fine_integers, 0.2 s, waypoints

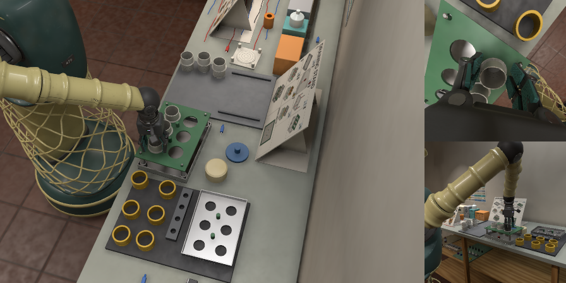R 687 -91 119, 0 0 -100, -86 -50 0, 59. Camera 1346 -692 1354, -33 48 -82, 83 56 -1
68743,-9113,11854,-27225,15625,38,5883

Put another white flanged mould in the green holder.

68825,-8880,13724,-27257,15565,43,5880
